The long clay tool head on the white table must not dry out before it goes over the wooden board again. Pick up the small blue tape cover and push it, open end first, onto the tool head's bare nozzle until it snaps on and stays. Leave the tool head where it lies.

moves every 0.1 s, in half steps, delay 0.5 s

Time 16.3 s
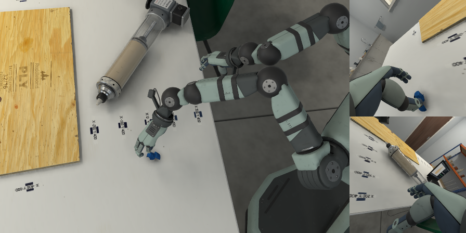C559 R554890525500600500419500559081t513490603i518589604m503589605r489590602e636824530 L500909467500600500569500573050t513492605i520430606m505429605r491466555e587834479

L502498501500536500500
L502496501499536502500
L503498499499534502500
L503498499500534500500
L502498501500534500500
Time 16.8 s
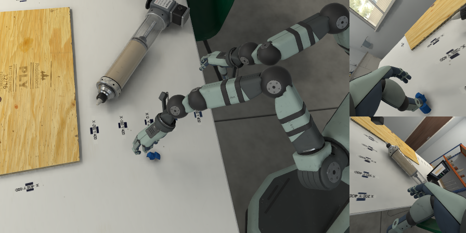C559 R554890525500600500419500559081t513490603i518589604m503589605r489590602e636824530 L500909467500600501590500544050t513492605i520430606m505429605r491466555e588828474

L502498501500534500500
L503498499500536500500
L503498499500536500500
L503498499500534500500
L503496499502534501500
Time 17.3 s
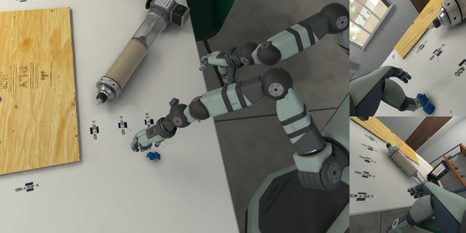C559 R554890525500600500419500559081t513490603i518589604m503589605r489590602e636824530 L500909467500600500599500512050t513492605i520430606m505429605r491466555e587825470

L502498501502536501500
L502498501500536500500
L503498499500534500500
L503498499500534500500
L503498499500536500500
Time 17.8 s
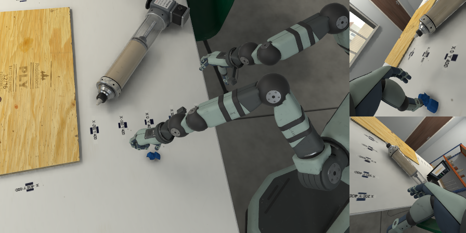C559 R554890525500600500419500559081t513490603i518589604m503589605r489590602e636824530 L500909467500600500598500482050t513492605i520430606m505429605r491466555e584824465

L503498499500536500500
L503498499500534500500
L504498500500534500500
L503498502500536500500
L502498501500536500500
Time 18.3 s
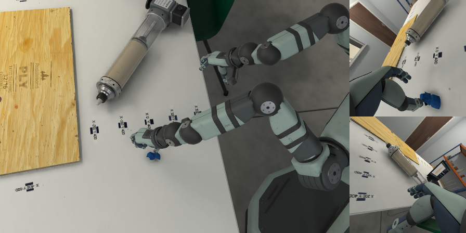C559 R554890525500600500419500559081t513490603i518589604m503589605r489590602e636824530 L499909467500600500585500448050t513492605i520430606m505429605r491466555e577824455

L503498499500536500500
L503498499500534500500
L502498501500534500500
L502498501500534500500
L503498502500534500500
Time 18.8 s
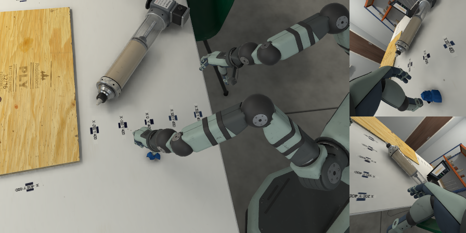C559 R554890525500600500419500559081t513490603i518589604m503589605r489590602e636824531 L500909467500600500563500423050t513492605i520430606m505429605r491466555e571827447

L504498500501536498500
L503498499501536498500
L503500499500530500500
L504500500502524501500
L503496502502516501500
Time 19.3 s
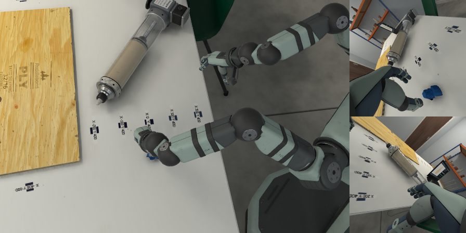C559 R554890525500600500419500559081t513490603i518589604m503589605r489590602e636824531 L499909467500600500538500408050t513492605i520430606m505429605r491466555e566832441

hold
L504498500
hold
hold
Lt500501500i500499500m500501500
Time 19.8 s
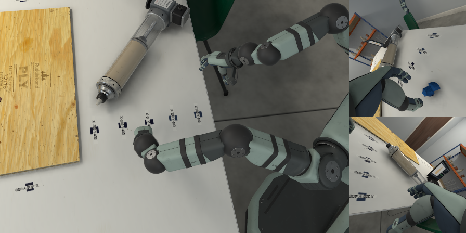C559 R554890525500600500419500559081t513490603i518589604m503589605r489590602e636824531 L500909467500600501508501400050t513492605i520430606m505429605r491466555e559842433

Lt500504501i498494501m499510496
Lt500511500i496488500m499525484
Lt500515499i495484499m499530468
Lt500514498i494487497m500523464
Lm501511475
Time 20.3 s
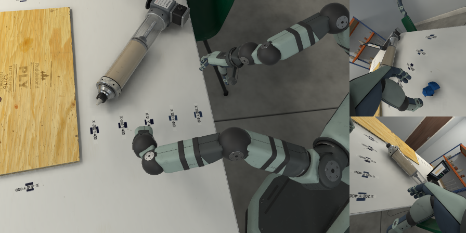C559 R554890525500600500419500559081t513490603i518589604m503589605r489590602e636824531 L500909467500600501507501400050t513492605i520430606m505429605r491466555e559842433

Lt500505499
Lm501501494
hold
Lt500495501i500504501
L506500501498500503500t500491501i500510502
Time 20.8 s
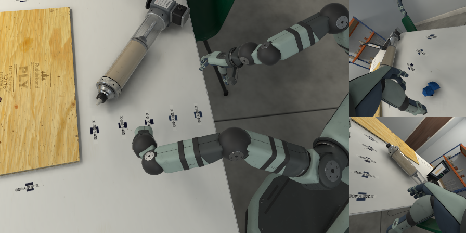C559 R554890525500600500419500559081t513490603i518589604m503589605r489590602e636824531 L500909467500600501507501400058t513507604i514413604m504461571r491466555e559842433

L509502501498500508500t500489501i500513502
L511502502498498515500t500489500i500514501
L513502501499498522500t500489500i500512500
L517506498497498529500t500489500i500510500
L518508497496496530500t500494500i500504500
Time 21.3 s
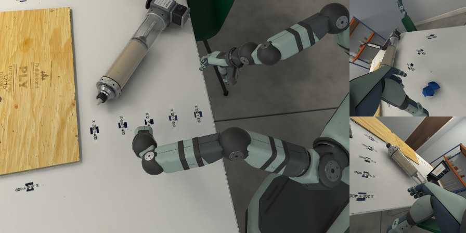C559 R554890525500600500419500559081t513490603i518589604m503589605r489590602e636824531 L500909467500600501507501400058t513508604i513413604m506463562r491466555e559841434

L518508497496496530500t500499500
L520508498496496530500t500498500i500501500
L520508498495496532500t500499500i500503500e529488549
L519508499495496532500t500501500i500501500
L519508499496498530500t500498500i500501500
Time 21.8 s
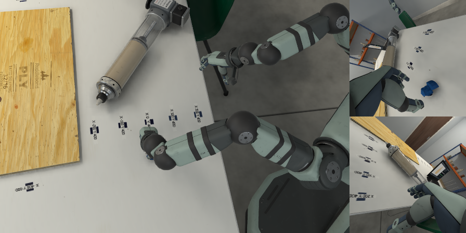C559 R554890525500600500419500559081t513490603i518589604m503589605r489590602e636824531 L502911467481598499508500400032t513492604i513431605m506463562r491466555e567831446

L517508498496498530500i500499500
L517508498497496529500
L516508500497496526500
L514506499497498521500
L512504500497500517500
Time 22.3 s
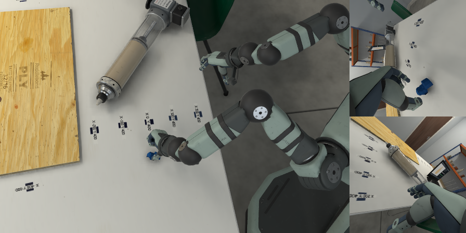C559 R554890525500600500419500559081t513490603i518589604m503589605r489590602e636824530 L505913466456590495512500401029t513490604i513434605m506463562r491466555e574828456

hold
Li500501500
L503498499499500502500
hold
hold
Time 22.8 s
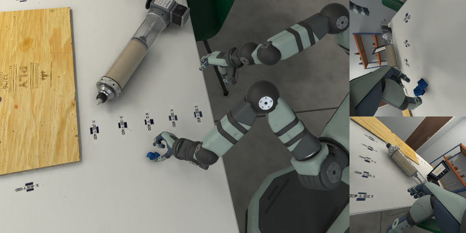C559 R554890525500600500419500559081t513490603i518589604m503589605r489590602e636824530 L508915466434575491514501401028t513488604i513433605m506463562r491466555e578827462

L500500500i500501500
L497504501
L493508500t500495500i500505500
L489512498t500499500i500501500
L488512498t500499500i500501500
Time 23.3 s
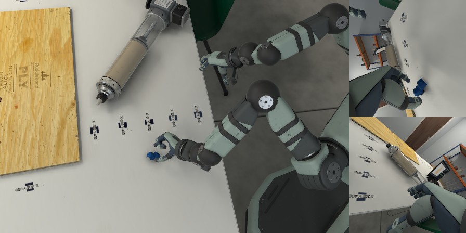C559 R554890525500600500419500559081t513490603i518589604m503589605r489590602e636824530 L509915466432573490514500401027t513488604i513434605m506463562r491466555e578827463

L488512498t500499500
L492508498
L497506498
L498502499
hold
